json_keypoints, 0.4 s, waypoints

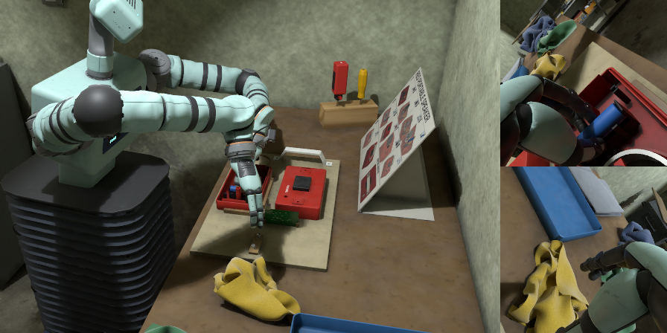R 572 -238 159, 0 0 -100, 48 -88 0, 79, tips 13 -7 104, 20 85 106, 5 85 105. L 470 6 46, -1 -14 -99, -9 99 -14, 13, tips 13 -27 104, 21 -52 105, 6 -52 105. Base. Camera 834 -1054 769, -27 82 -50, 95 30 -1
{"right": {"points": [571.9, -238.3, 279.3, 548.4, -194.8, 159.4, 595.7, -281.6, 159.3], "thumb": [12.6, -6.6, 104.4], "index": [20.2, 85.2, 105.7], "middle": [5.1, 84.7, 105.4]}, "left": {"points": [471.2, 23.1, 164.6, 468.4, 22.3, 43.6, 471.2, -9.8, 48.1], "thumb": [13.0, -27.1, 103.9], "index": [20.7, -52.1, 105.0], "middle": [6.3, -52.3, 105.0]}, "base": [0.0, 0.0, 0.000]}

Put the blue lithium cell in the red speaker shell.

{"right": {"points": [572.4, -238.6, 279.0, 554.4, -205.6, 159.2, 590.1, -270.2, 158.9], "thumb": [12.8, 7.9, 104.9], "index": [20.1, 76.0, 105.3], "middle": [5.1, 69.7, 105.5]}, "left": {"points": [470.5, 22.4, 164.3, 468.2, 23.5, 43.0, 471.1, -11.4, 47.7], "thumb": [13.0, -26.1, 103.9], "index": [20.7, -54.1, 105.3], "middle": [6.1, -54.2, 105.2]}, "base": [-0.1, 0.8, 0.000]}
